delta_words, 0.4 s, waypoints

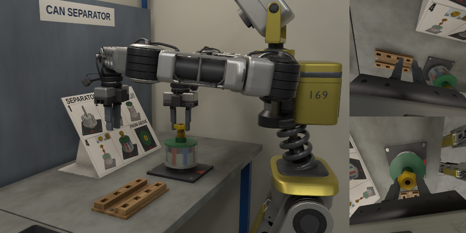R 20 266 1199, 1 100 0, 92 -1 -38, 39. L -190 232 1066, 0 100 0, 48 0 88, 24. Base. Camera 1248, 0 19 98, 100 0 0

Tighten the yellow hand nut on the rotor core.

R right 3 near 1 tipaway 1 cw 50 close 10 L right 1 B500500500
